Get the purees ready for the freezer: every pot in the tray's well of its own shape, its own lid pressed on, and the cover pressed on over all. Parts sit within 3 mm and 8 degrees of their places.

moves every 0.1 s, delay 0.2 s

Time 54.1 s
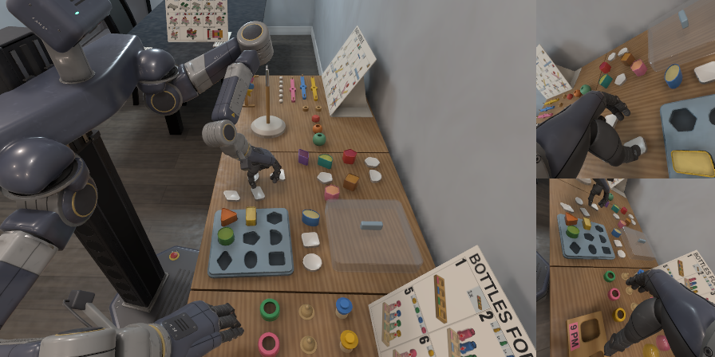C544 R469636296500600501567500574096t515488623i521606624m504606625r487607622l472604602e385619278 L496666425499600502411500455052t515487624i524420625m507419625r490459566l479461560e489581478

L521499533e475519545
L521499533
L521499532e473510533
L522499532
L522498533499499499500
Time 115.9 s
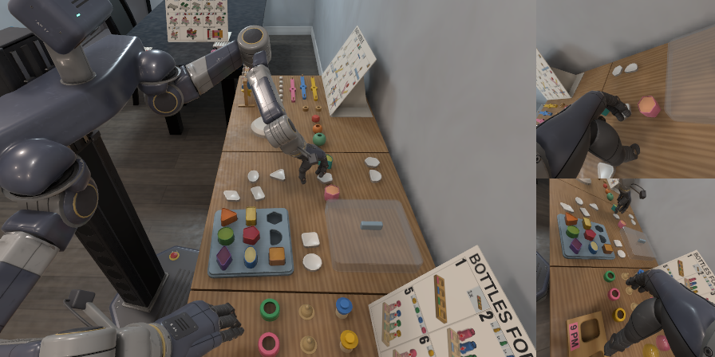C544 R469636296500600501567500574096t515488623i521606624m504606625r487607622l472604602e385620278 L534666433499600501420500440049t515485624i524422626m506421625r490460566l479461559e487585485

L517499536500491500500
L516500536500490499500
L515500536500490499500
L516499535500491500500e494501509
L516500535500491500500
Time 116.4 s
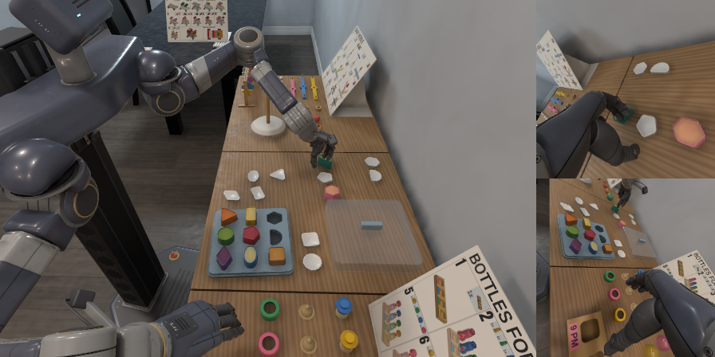C544 R469636296500600500567500574096t515488623i521606624m504606625r487607622l472604602e385620278 L543666451499600500431500427049t515485624i524422626m506421625r490460566l479461559e483589494

L516503535500491500500
L513513530500492500500e500509504
L508526521
L505530511
L502527505
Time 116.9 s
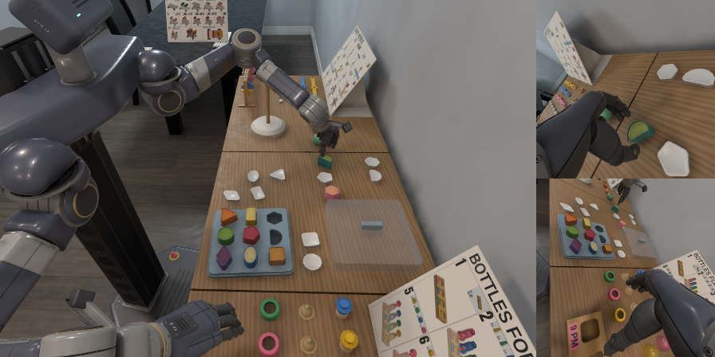C544 R469635296500600500567500574096t515488623i521606624m504606625r487607622l472604602e386620278 L551670469499600500443499418049t515485624i524422626m506421625r490460566l479461559e481591498

L500519501
L499512500e504505496
L499506500
hold
hold
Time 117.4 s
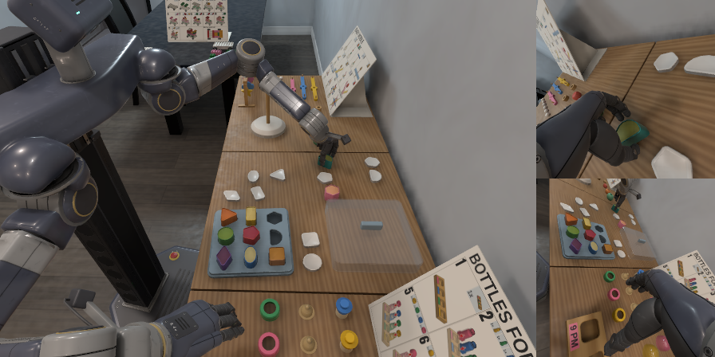C544 R470635296500600500567500574096t515488623i521606624m504606625r487607622l472604602e385619278 L552682471499600500443500418049t515485624i524422626m506421625r490460566l479461559e482599498

hold
L499498501t500496500i500504500m500504500
L498497502i500502500m500502500
Lt501491499i500505499m500504499r500500498l500499499
Lt500496500i500505500m500505500r499500500l500500501
L499499500500499500500t500497500i500505500r500500501l500500501
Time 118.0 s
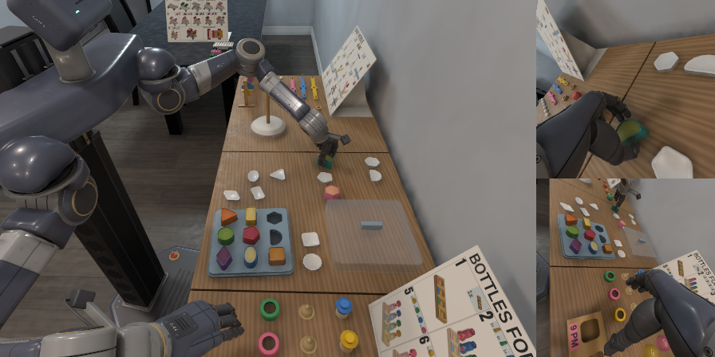C544 R470636296500600500567500574096t515488623i521606624m504606625r487607622l472604602e385619278 L552682471499600500443500418044t515482624i524424626m506424625r490460566l479461559e482598498

Lt499498501i500504501m500504501r500500501
Lt500497500i500505500m500505500
Lt500496500i500506500m500505500
Lt500495500i500506500m500505500
Lt500498500i500502500m500501500
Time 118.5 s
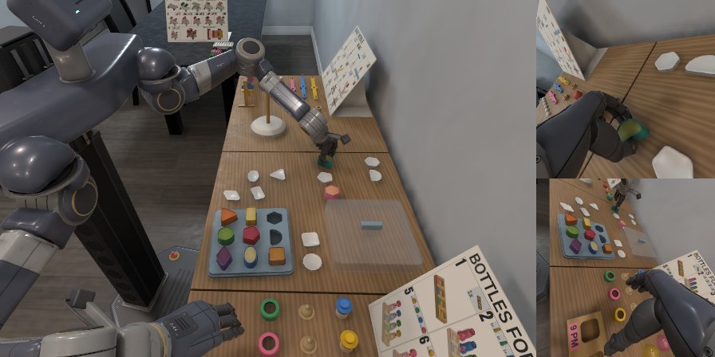C544 R470636296500600500567500574096t515488623i521606624m504606625r487607622l472604602e385619278 L551681471499600500444500417032t515477624i524431626m506430625r490460566l479461560e482598498

Lt501491498i499504499m500503499r500500498l500500498
Lt501484495i499507497m500506497r500500497
Lt502482495i499508497m500507497r500500497l501500497
Lt502482495i499510497m500509497r500500497l501499497
Lr500500497
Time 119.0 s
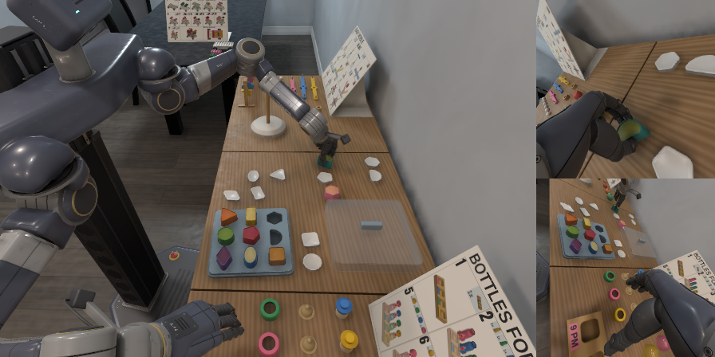C544 R469636296500600500567500574096t515488623i521606624m504606625r487607622l472604602e385619278 L551681471499600500444500417027t515475624i524433625m506432625r490460564l479461558e482598498

L500495501r500500497l500500498
L500491501r500500497l500500498
L499485501
L498479501500501500500r500499497l500499498
L496473498500502500500e496483502
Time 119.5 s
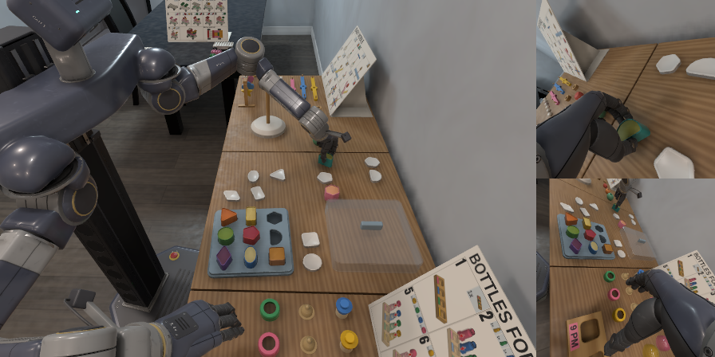C544 R470636296500600500567500574096t515488623i521606624m504606625r487607622l472604602e385619278 L552679471499600500444500417027t515475624i524433625m507433625r490460560l479460554e482597498

L494471492500504500500
L490477484500507500500r499499499l500499498
L485486477500508500500
L484492472500509500500e501503499
L484496471500509500500r500499499
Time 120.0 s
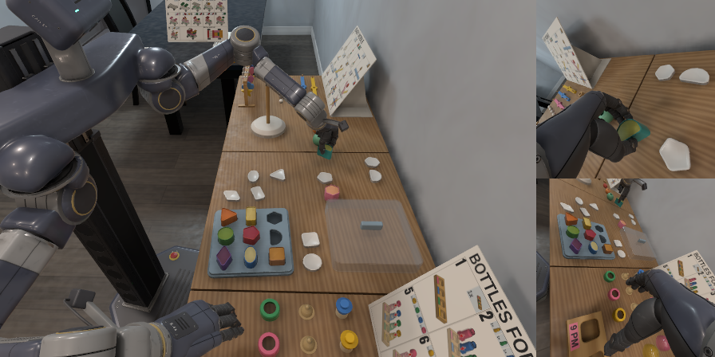C544 R469636296500600500567500574096t515488623i521606624m504606625r487607622l472604602e385619278 L548666466499600501437500422027t515475624i524433625m507433625r490459557l478459552e479590500

L483499471500509500500
L483499471499509500500
L483500471499510500500
L482500472500510500500
L481500472500509500500e508499489
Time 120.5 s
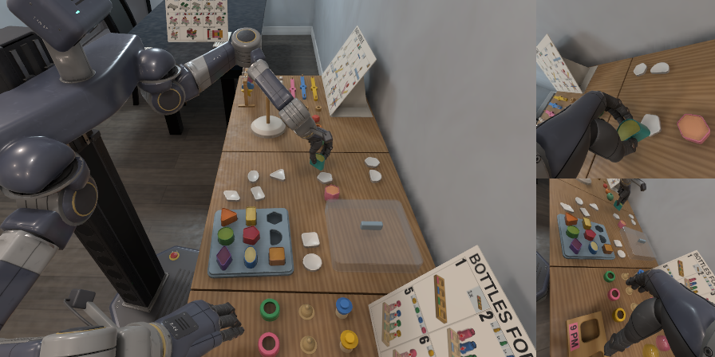C544 R469636296500600500567500574096t515488623i521606624m504606625r487607622l472604602e385619278 L539665447500600500423500436027t515475624i524433625m507433625r490458556l478459551e481591497

L482500471500509500500
L482500472500509501500
L481501473499509501500e507501487
L482500473499509500500
L483499472500509500500
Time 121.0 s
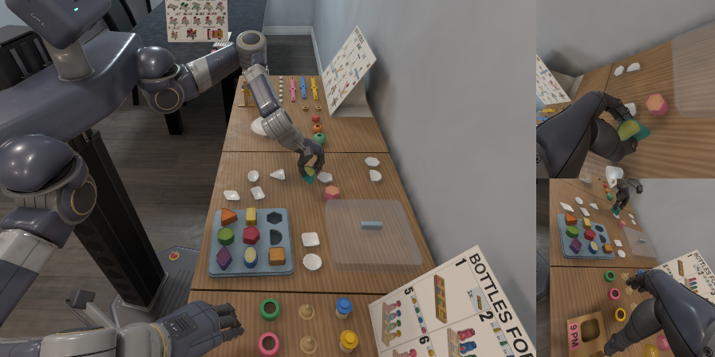C544 R469636296500600500567500574096t515488623i521606624m504606625r487607622l472604602e385619279 L530665433499600501414500449027t515475624i524433625m507433625r490458556l478459551e485591493

L483499472500509500500e509500482
L482499472500509500500
L482499472500509500500
L483500471499510500500
L483500471499510500500e508501478
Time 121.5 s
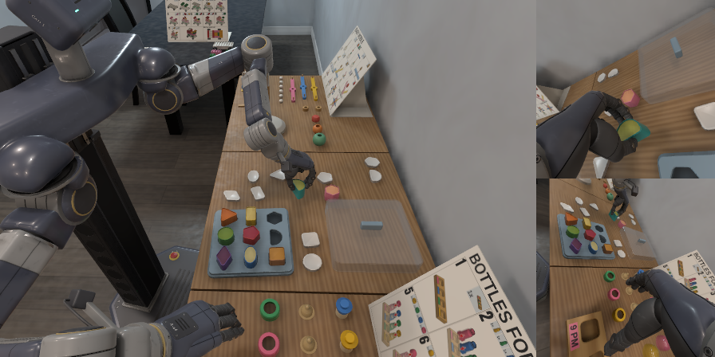C544 R469636296500600500567500574096t515488623i521606624m504606625r487607622l472604602e385619278 L521665416499600501407500464027t515475624i524433625m507433625r490458556l478459551e490591484

L482499471500509500500
L482499471500509500500
L482499471500509500500e505502476
L482499472500509500500
L481501473499509500500
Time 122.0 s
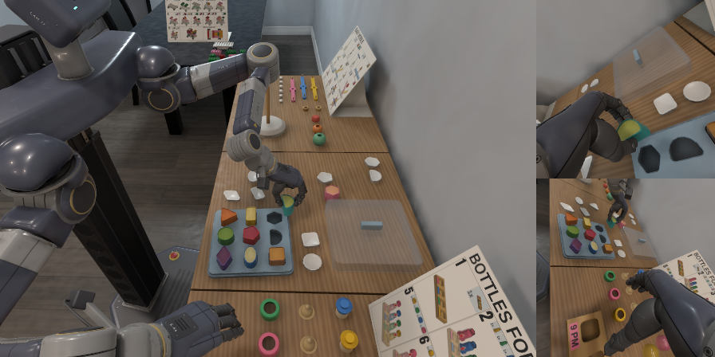C544 R469636296500600500567500574096t515488623i521606624m504606625r487607622l472604602e385619279 L512665399500600501402500482027t515475624i524433625m507433625r490458556l478459551e494592472

L483506475499508500500e504505476
L486512479500506500500
L492516487500503500500
L496517495
L499513500
